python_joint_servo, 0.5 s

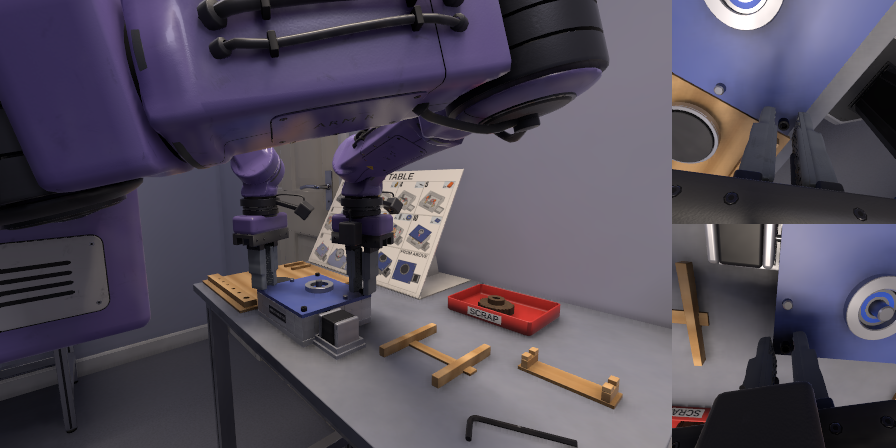R joints 103 34 74 106 -54 -94 -97, 461 -84 68, 0 0 -100, -27 96 0, 18. L joints 159 -8 34 127 0 -37 165, 344 56 69, 0 0 -100, -93 -38 0, 18. Torso joints 673. Base. Camera 86 -498 253, 61 78 -14, 79 -61 -2
right.servo_j([1.792, 0.591, 1.297, 1.856, -0.938, -1.648, -1.692])
right.gripper.move(0.018)
left.servo_j([2.779, -0.136, 0.595, 2.215, -0.003, -0.651, 2.872])
left.gripper.move(0.018)
torso.move(0.673)
base.move(0.000, 0.000, 0.000)

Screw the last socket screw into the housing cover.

right.servo_j([1.847, 0.577, 1.236, 1.856, -0.923, -1.592, -1.398])
right.gripper.move(0.002)
left.servo_j([2.739, -0.081, 0.614, 2.216, -0.134, -0.665, 2.662])
left.gripper.move(0.002)
